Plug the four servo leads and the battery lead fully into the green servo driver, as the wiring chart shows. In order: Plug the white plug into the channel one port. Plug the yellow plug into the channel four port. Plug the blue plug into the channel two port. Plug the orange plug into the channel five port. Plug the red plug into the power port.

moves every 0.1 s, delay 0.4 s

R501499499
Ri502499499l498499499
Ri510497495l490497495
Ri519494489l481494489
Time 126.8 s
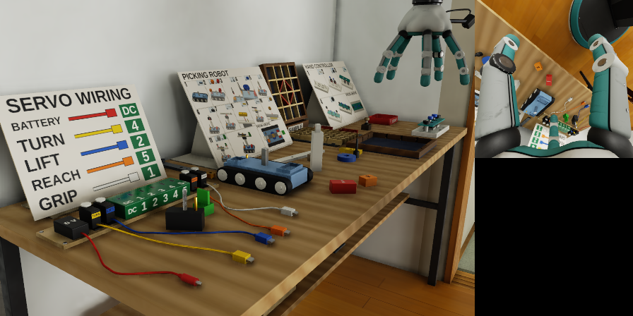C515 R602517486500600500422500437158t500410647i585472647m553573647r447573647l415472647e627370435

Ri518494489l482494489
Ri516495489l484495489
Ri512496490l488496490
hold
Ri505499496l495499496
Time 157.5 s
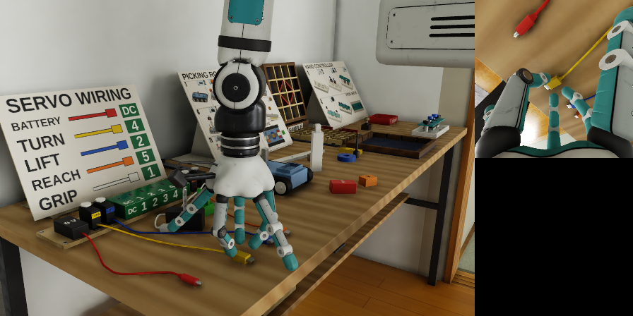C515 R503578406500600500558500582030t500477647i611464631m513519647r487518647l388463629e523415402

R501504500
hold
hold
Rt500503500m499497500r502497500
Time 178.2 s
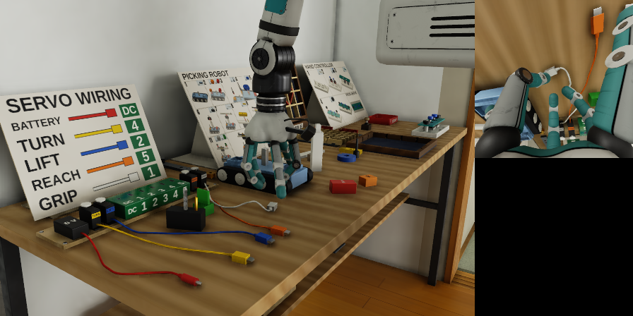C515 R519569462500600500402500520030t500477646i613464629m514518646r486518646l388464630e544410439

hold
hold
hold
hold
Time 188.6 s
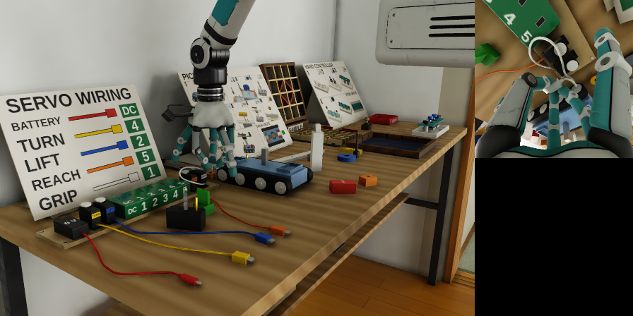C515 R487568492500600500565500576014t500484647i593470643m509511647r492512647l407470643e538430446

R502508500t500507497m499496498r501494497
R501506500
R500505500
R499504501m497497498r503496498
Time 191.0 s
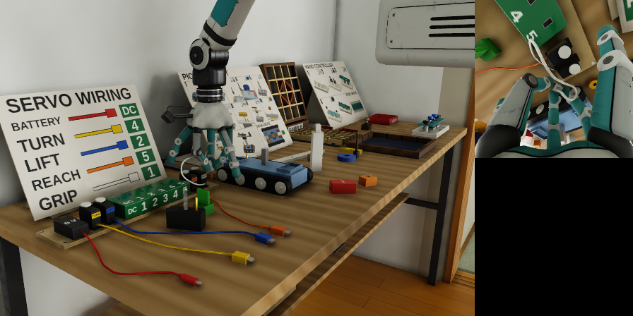C515 R486569492500600500558500582012t500486647i596469641m509513647r493509645l404469642e537429445

R485499489499453501500i497501502
R486502491499456501500l502501501
R488504491500462501500
R491505493500470501500
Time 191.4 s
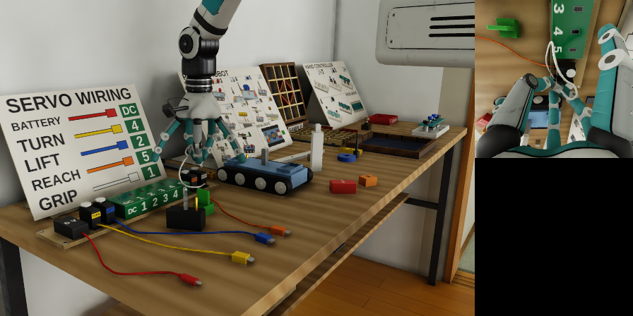C515 R479562487498600500492500600012t500486646i597468641m509513647r493509645l403468641e536427441

R494504495500478501500
R497502498500488501500
hold
Rt500505498m497495498
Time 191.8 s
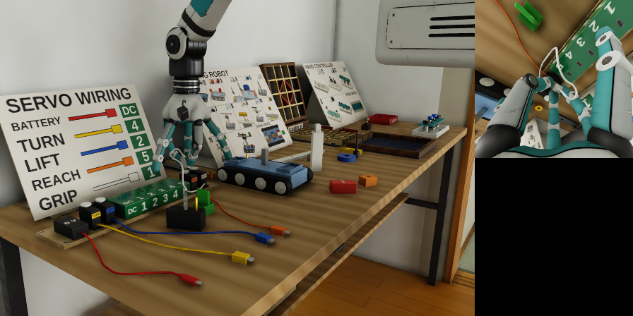C515 R473564483498600498434500575011t500486646i594469642m509513647r493509645l406469642e533430440

Rt500504498i502499499m497496498r501500500l498499499
Ri503499498l497499498
R503503501i504499498r501499500l496499498
R504507503500501500500
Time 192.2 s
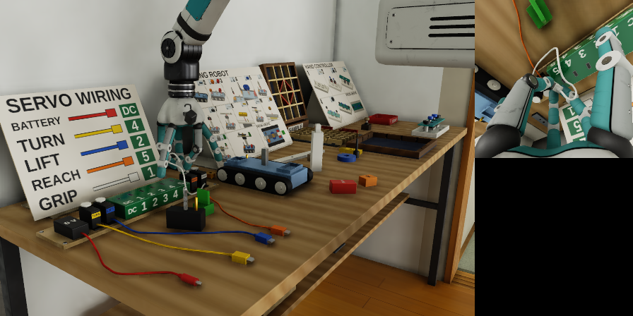C515 R471565482498600498420500559011t500486646i594469642m509513647r493509645l406470643e532431439

R505509504l497499498
R505508504500501500500
R504504504
R504500504i501500499
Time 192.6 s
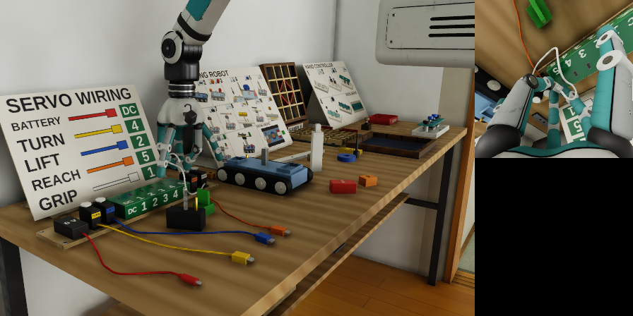C515 R471566482498600498420500560012t500486647i597469641m509513647r493509646l404469641e532432439

R504498503
R504497503
R504498503
R504498504
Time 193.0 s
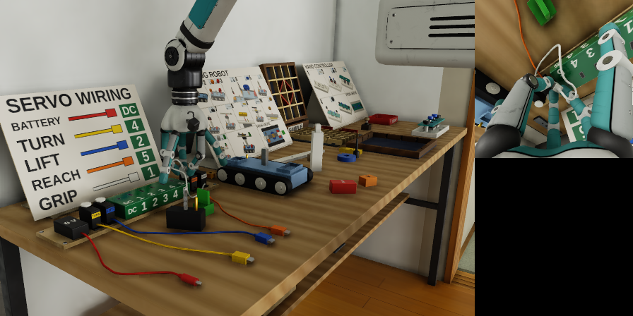C515 R472569483498600498421500561012t500486647i599468640m509513647r493509646l401468640e532435441

R504499503
R504499503
R504500503
R503500503t500504498i499500501l501500501
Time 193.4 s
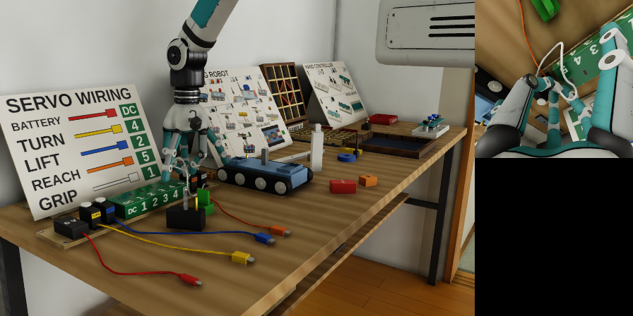C515 R474569485498600498421500561011t500486646i599468639m509513647r493509646l401468639e532434442

R503500502
Rm497495497
Ri498500501r501499499l501500501
Rt500505498l502500501
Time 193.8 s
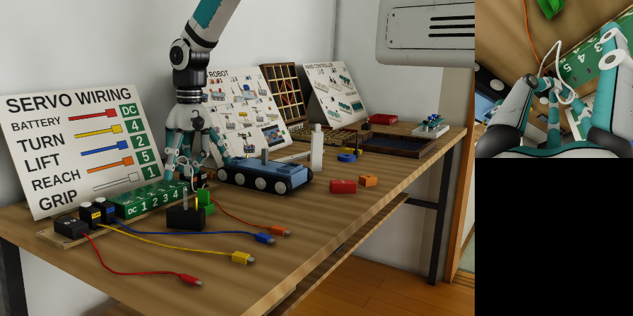C515 R475569486498600498421500561011t500486646i599468639m509513647r494508645l401468639e533434442

R501499500l502501501
Ri499501501m497494497
Ri499501501l501501501
R501497499t500511494i501500500m494490494r504495496l499500499
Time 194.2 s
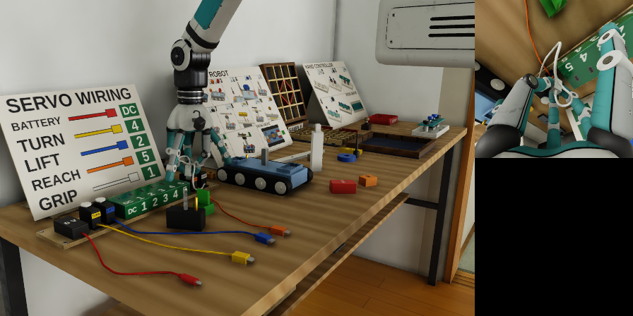C515 R475569487498600498421500561011t500486646i598468640m509513647r494508645l401468640e533435443

R500495498t500519488i500500499m489483489r508489491l499500500
R498491497t500525482i498500501m485478484r512484487l502500501
R498487496t500522484i497501502m487480485r510488489l505501503
R494486492500502500500t500517489i494502503m489483489r507493494
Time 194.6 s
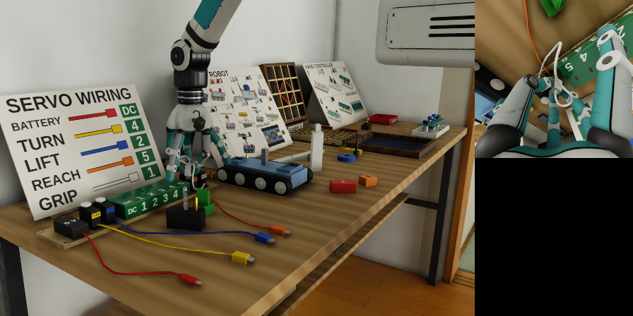C515 R475569487498600498421500561010t500487647i597469641m509513647r494508645l404469641e533435443

R486490485500504499500r507493494l504502502
R478494476501506499500i497501502l503501501
R470495468501509498500i498501501l503501501
R466495464501511498500
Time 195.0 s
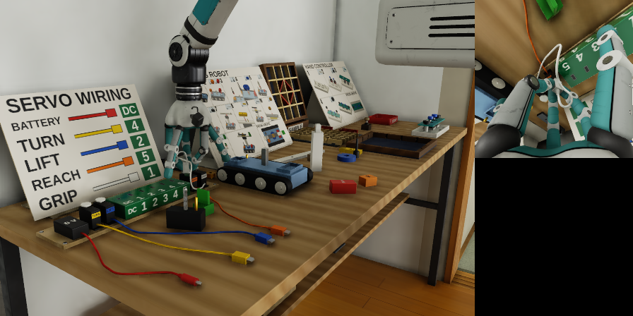C515 R474566486498600498421500561006t500489645i596469642m508514647r495504643l405469642e533432442

R465496463501511498500t500519487m488481487r509491492
R468495466501509499500t500521485i499500500m487479485r510489490
R473496471501508499500r509490491l501500501
R481498479500506499500t500518488i499500500m489482488r508492493
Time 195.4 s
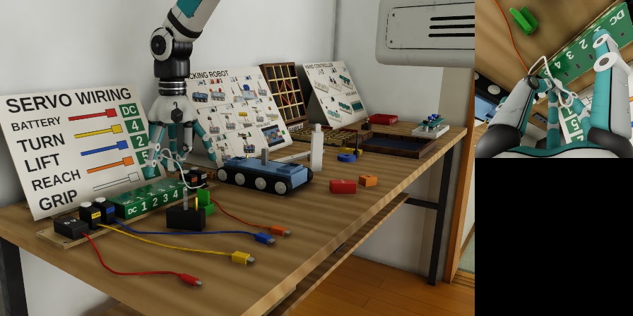C515 R465563476500600499427501568006t500489645i591470644m508514647r495504643l410471644e529432435

R488502487500504500500t500520486m487480486r509490491
R494506493t500522483m486478483r510489489
R496508496t500523482m485477482r511488488
R499508497
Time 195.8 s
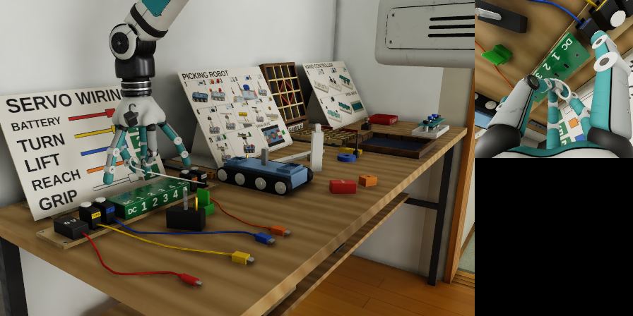C515 R451562463503600500437501578006t500489645i589471645m508514647r495504643l410471645e522436427

Rt500523483
hold
hold
Ri513496493m489482489l491497494
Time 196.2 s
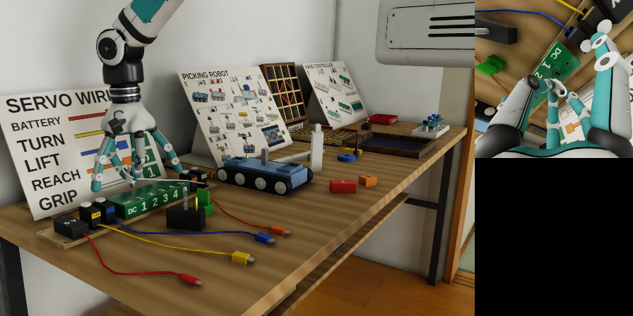C515 R448565460504600501439502580005t500490645i588471645m508514647r495503642l411471646e520441425

Ri514495492l489497493
Ri514495492m489482488l488496493
Rt500520485i511497492m488479486r511490489l488496492
Rt500518487i509497493m488478485r512491491l489496492
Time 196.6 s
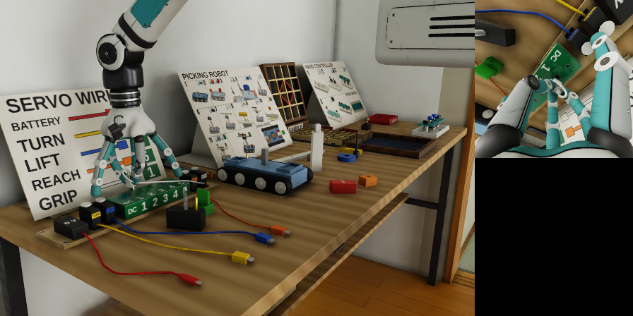C515 R448567459503600501439501580005t500490644i588471645m507514647r495503642l411471646e520442425

Ri507498494
Rt500517487i506498495r512492491l493498494
Rr512493491
hold
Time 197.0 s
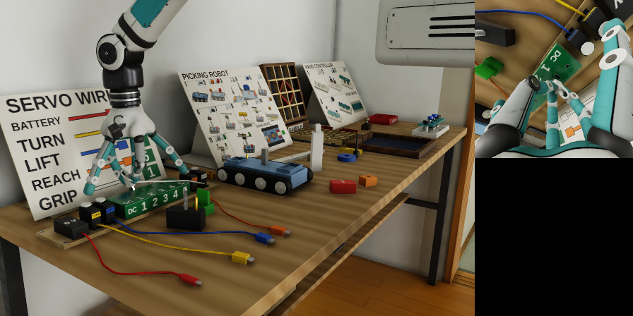C515 R448567459503600501439501580005t500493643i603466637m508517649r495502642l399467638e520442425

hold
R500498498500500504500
R500499498500500507500
R501498498500500508500
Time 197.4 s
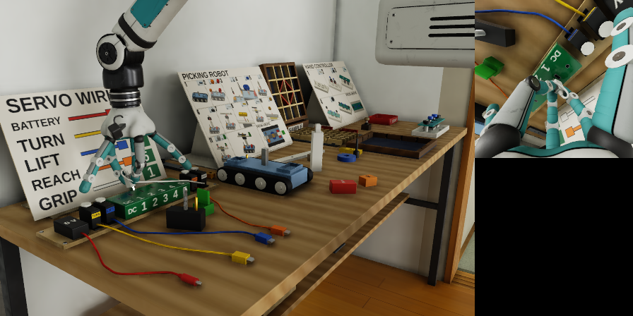C515 R448567459503600501439501580005t500493643i611464630m508517649r495502642l390464631e520442425

R502498497501500508500
R501499497501500508500
R501499497501500508500
R501498498501500508500
